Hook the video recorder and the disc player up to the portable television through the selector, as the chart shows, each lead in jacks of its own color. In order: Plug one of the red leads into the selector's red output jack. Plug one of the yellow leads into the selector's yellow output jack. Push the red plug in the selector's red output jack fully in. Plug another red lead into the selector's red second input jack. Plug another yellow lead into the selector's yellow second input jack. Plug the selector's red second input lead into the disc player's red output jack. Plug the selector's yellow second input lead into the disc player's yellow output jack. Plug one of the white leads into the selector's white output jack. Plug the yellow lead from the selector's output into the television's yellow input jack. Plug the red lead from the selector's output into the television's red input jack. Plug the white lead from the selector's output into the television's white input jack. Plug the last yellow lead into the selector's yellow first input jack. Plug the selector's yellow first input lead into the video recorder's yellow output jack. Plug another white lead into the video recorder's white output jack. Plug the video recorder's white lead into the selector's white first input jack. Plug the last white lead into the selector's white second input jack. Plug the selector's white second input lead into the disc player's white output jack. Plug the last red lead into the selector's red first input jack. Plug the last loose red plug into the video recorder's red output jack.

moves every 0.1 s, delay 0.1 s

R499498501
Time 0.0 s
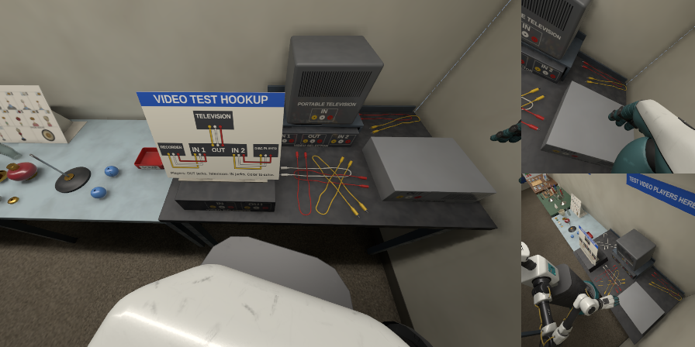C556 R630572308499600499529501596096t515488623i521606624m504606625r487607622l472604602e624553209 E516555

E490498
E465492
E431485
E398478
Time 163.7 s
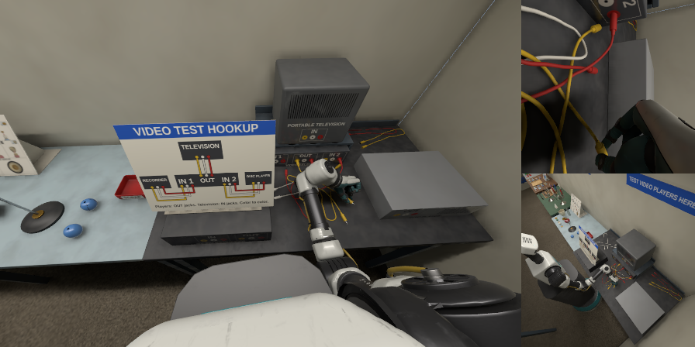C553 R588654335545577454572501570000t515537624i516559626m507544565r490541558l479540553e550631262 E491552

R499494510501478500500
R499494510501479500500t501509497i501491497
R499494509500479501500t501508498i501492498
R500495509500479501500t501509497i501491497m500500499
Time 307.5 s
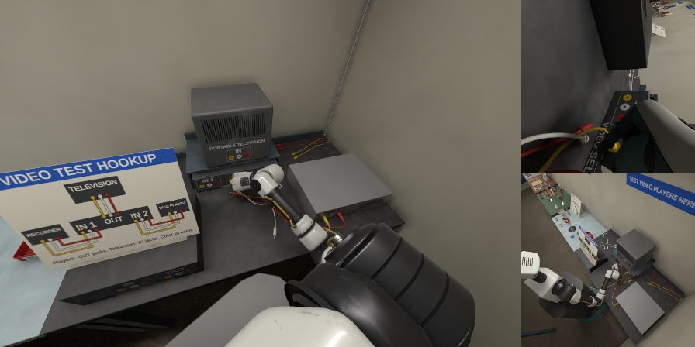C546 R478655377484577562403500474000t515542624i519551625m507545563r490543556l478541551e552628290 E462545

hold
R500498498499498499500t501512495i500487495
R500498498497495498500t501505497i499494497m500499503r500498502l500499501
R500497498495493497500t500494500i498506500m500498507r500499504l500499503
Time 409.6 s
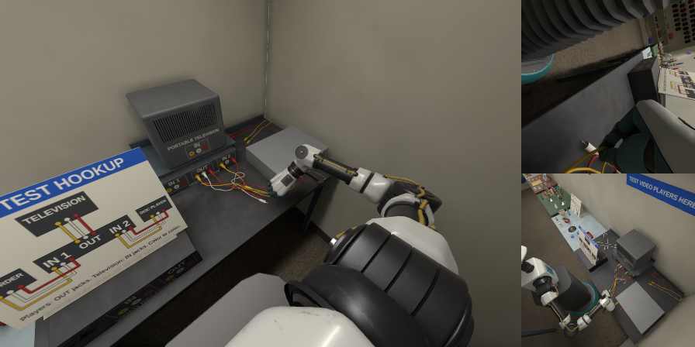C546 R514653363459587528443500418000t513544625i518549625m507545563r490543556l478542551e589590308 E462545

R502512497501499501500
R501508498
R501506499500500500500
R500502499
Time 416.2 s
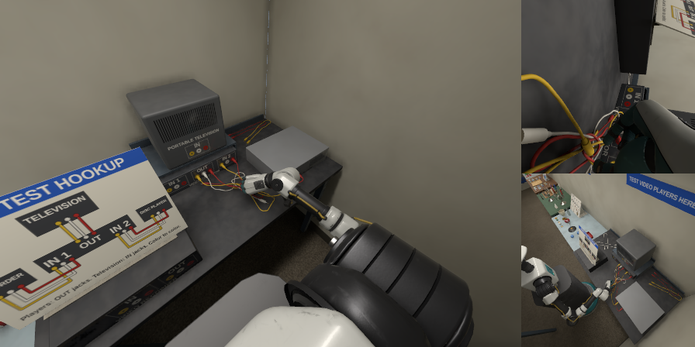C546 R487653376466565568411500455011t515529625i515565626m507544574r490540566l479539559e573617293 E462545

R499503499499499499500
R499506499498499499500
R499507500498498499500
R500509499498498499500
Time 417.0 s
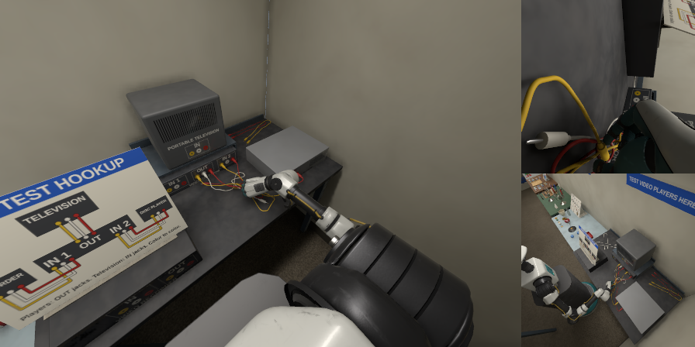C546 R487660376465568565412500452011t515529625i515565626m507544574r490540566l479539559e570619293 E462545

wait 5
R499498499
hold
hold
hold
R500498499t500506500i501494500
hold
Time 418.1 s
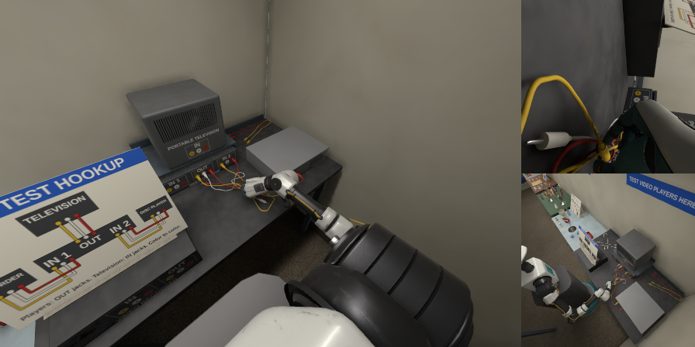C546 R487660376465568565412500452011t515529625i515565626m507544574r490540566l479539559e570619293 E462545

R500498498t500506500i501494500
Rt500505500i501494500
Rt500501499i500498499
Rt500507498i500492498r500500499
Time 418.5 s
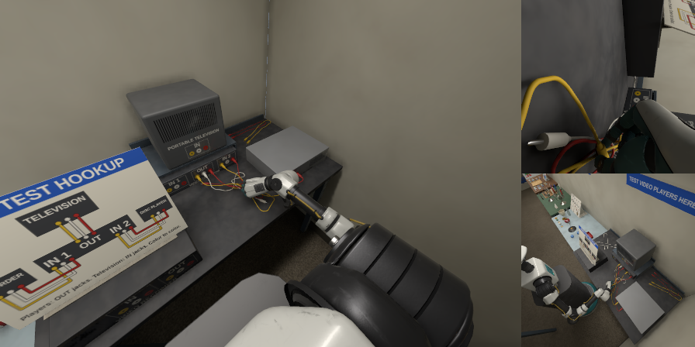C546 R487660376465568565412500452002t515535625i516559626m507544574r490540566l479539559e570619293 E462545

Rt501513496i502487496m500500497r500500497l500500498
Rt501516496i502484495l501500497
Rm500500497r500500497
Rt502514495i503485494m500500497r500500497l501501497
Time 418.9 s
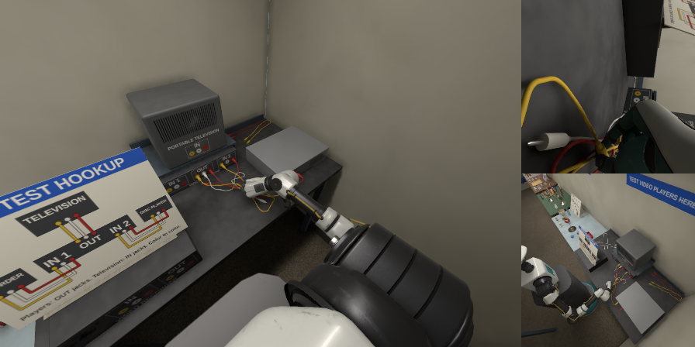C546 R487660376465568565412500452000t515536625i516558626m507544572r490540564l479539558e570619293 E462545

Rm500500497r500500497
Rm500500497r500500497l500500498
Rt502515495i502485495m500500497r500501497l500500498
hold
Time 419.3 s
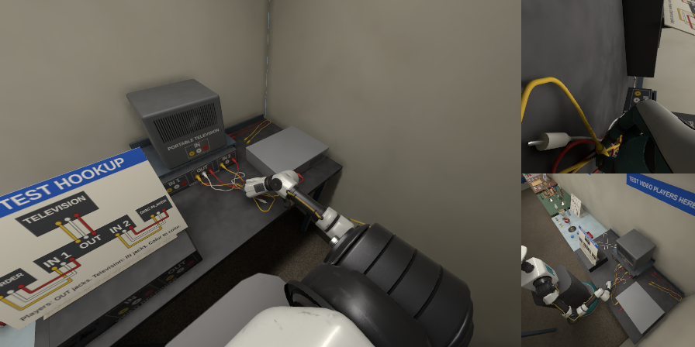C546 R487660376465568565412500452000t515536624i517557626m507544568r490540560l479540555e570619293 E462545

Rm500500497r500501498l500501498
hold
Rm500500497r499501498
R499497500
R499493500499499499500m500501499r500501499l500501499
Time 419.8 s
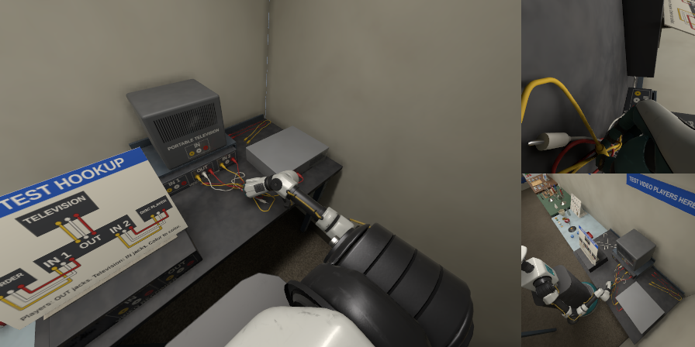C546 R487660376465568565412500452000t514536624i517557626m507544564r490541557l479540552e570619293 E462545

R498487500499498499500
R497480499499496499500
R496476499499495499500
R493474500498495499500
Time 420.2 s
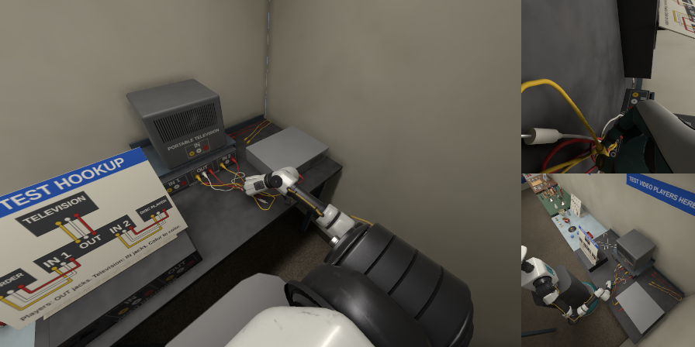C546 R487656376464569563413500450000t514536624i517557626m507545563r490542556l479541551e571617295 E462545

R488474501498495499500
R483476502499495499500
R479478503499496499500
R478480503499496500500
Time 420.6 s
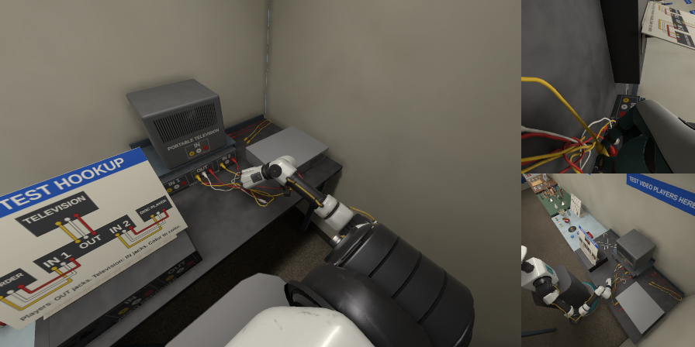C546 R483646376461571559417500444000t514536624i517557626m507545563r490542556l479541551e569615301 E462545

R478480503499496500500
R481482503500496500500
R483483503500497499500
R488487502
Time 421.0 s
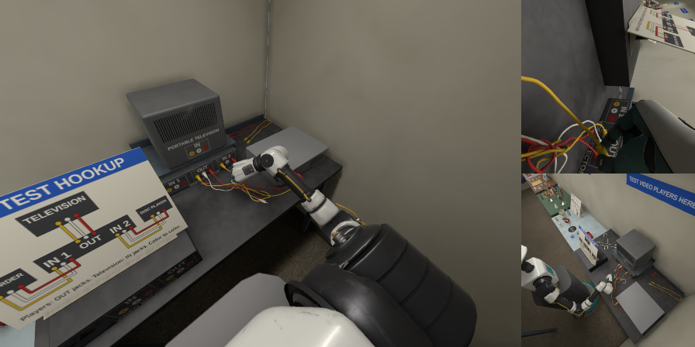C546 R474639377458571556420500440000t514536624i517557626m507545563r490542556l479541551e559618305 E462545

R491489501500499500500
hold
R498496499
hold
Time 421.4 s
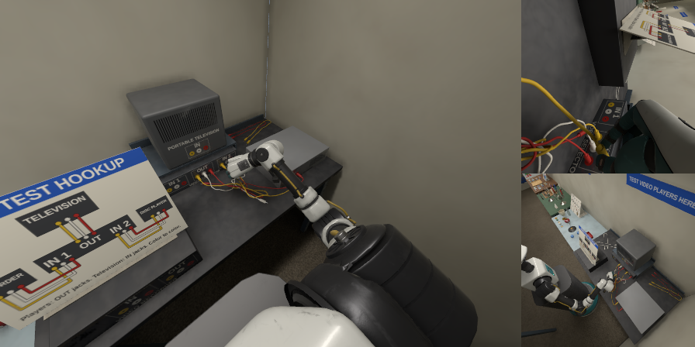C546 R471635378457571555421500438000t514536624i517557626m507545563r490542556l479541551e554618307 E462545

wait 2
R494497500
R489495501
R482493501
R479493501500499500500
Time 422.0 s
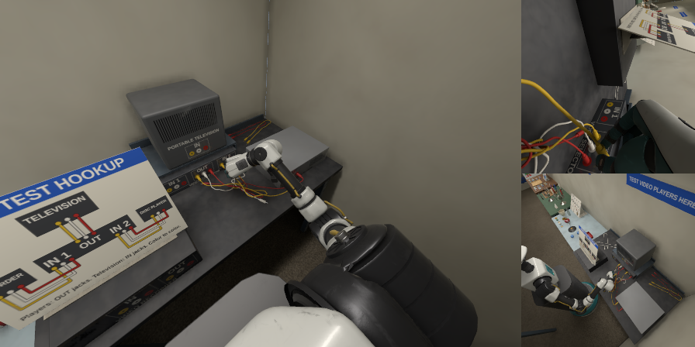C546 R469634379457571555421500438000t514536624i517557626m507545563r490542556l479541551e551619307 E462545

R475491502
R474491503501500500500
R473491503501500500500
R473492503
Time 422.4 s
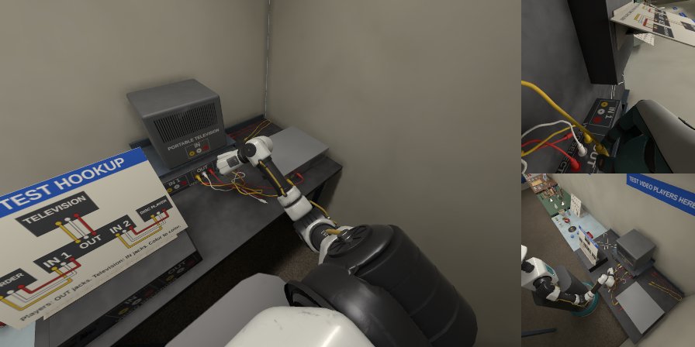C546 R460632380456571555422500438000t514536624i517557626m507545563r490542556l479541551e538621308 E462545

R474491503
R474491503501500500500
R474491504
R473492505501500501500
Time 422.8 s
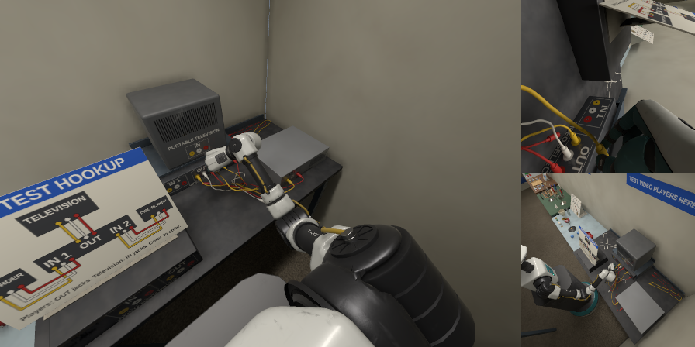C546 R449629382456571555422501437000t514536624i517557626m507545563r490542556l479541551e525620309 E462545

R474494509
R476496512
R480497513
R484497511
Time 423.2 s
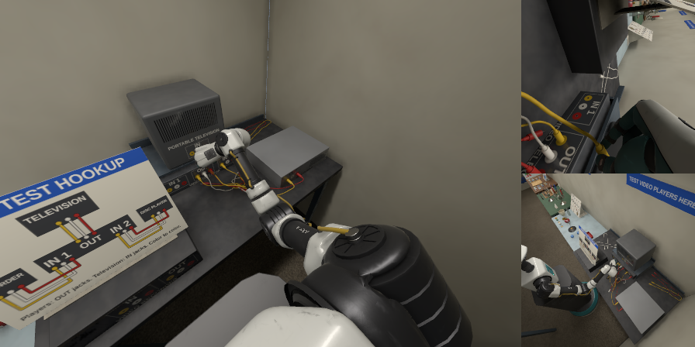C546 R438628387456570555422500437000t514536624i517557626m507545563r490542556l479541551e512615312 E462545

R489497508
R492498505
hold
hold
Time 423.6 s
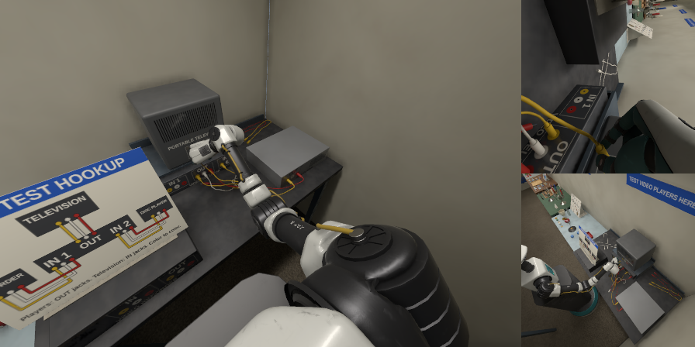C546 R434627390456570556422500437000t514536624i517557626m507545563r490542556l479541551e508612313 E462545

R500498499
hold
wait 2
R498497501498500498500
R496496503497499497500
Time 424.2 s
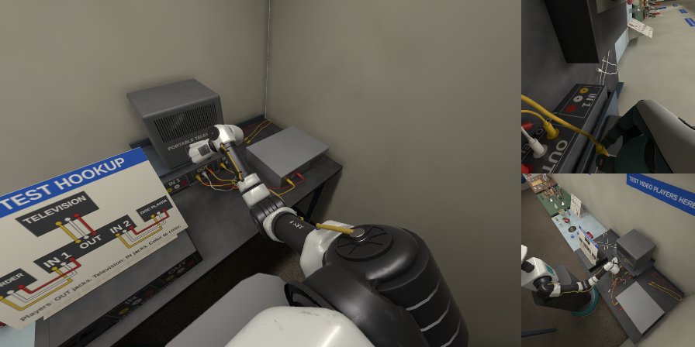C546 R434628390456570556422500437000t514536624i517557626m507545563r490542556l479541551e508612313 E462545

R494495505496499496500
R495496504496500496500
R496496502
R499497499499500499500
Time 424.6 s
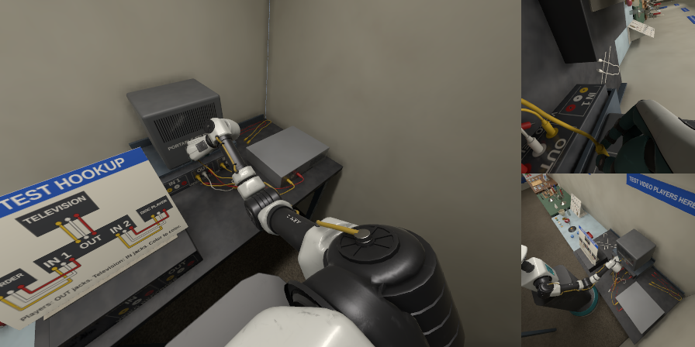C546 R432627392459576551422501437000t514536624i517557626m507545563r490542556l479541551e504607317 E462545

hold
hold
hold
R499498499
hold
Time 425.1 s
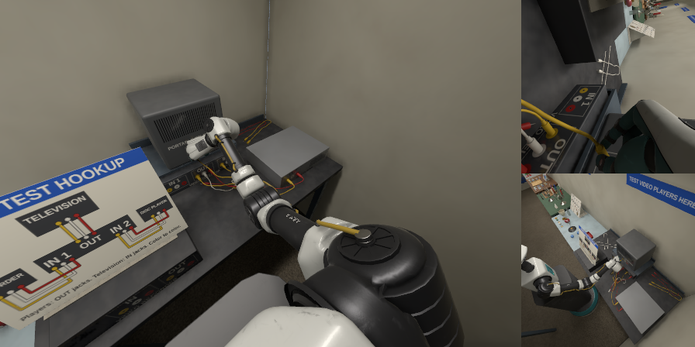C546 R432627392459576551423501437000t514536624i517557626m507545563r490542556l479541551e503606317 E462545

hold
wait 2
R501498498
hold
R500498498
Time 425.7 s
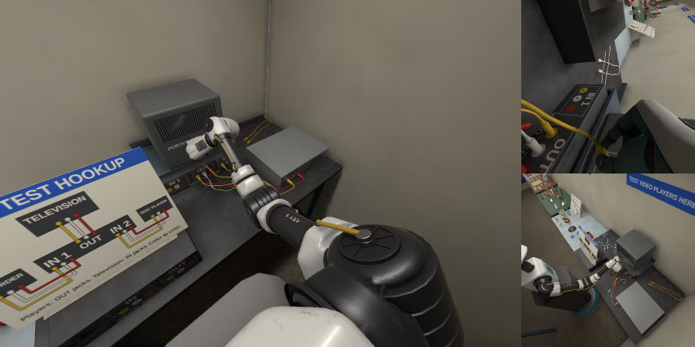C546 R432627392459576551423501437000t514536624i517557626m507545563r490542556l479541551e503606317 E462545

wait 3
R498499499
R497500500
R497500501
R498499501
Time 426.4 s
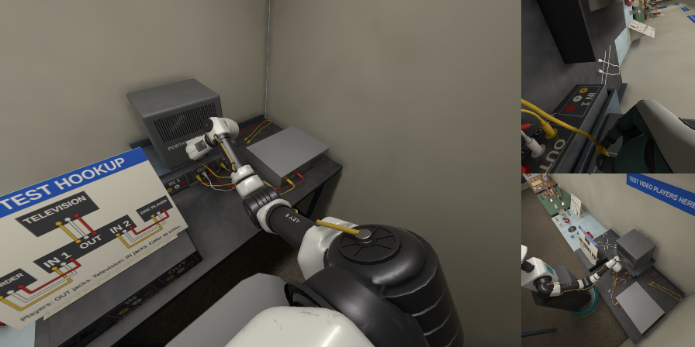C546 R431627393459576551423501437000t514536624i517557626m507545563r490542556l479541551e503605317 E462545

R498499501
R498498500
R498498500
R498497500
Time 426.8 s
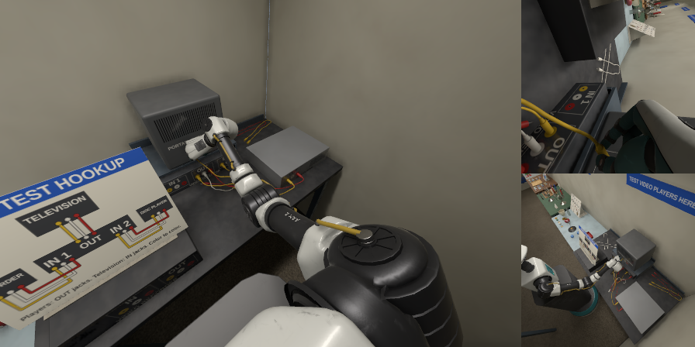C546 R430627394459576551423501437000t514536624i517557626m507545563r490542556l479541551e502604318 E462545

R498497501
hold
R499498501
R499499501
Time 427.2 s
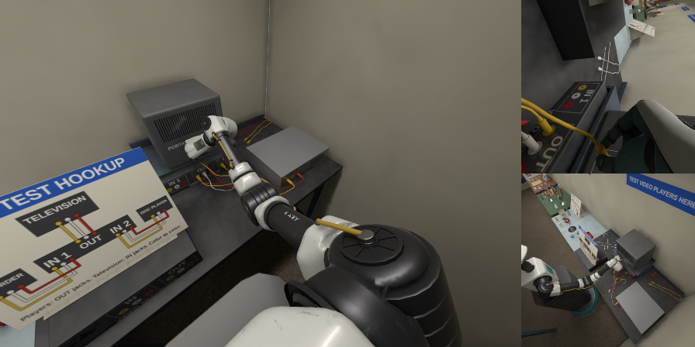C546 R430627394459576551423501437000t514536624i517557626m507545563r490542556l479541551e501603318 E462545

R498498501
hold
hold
hold
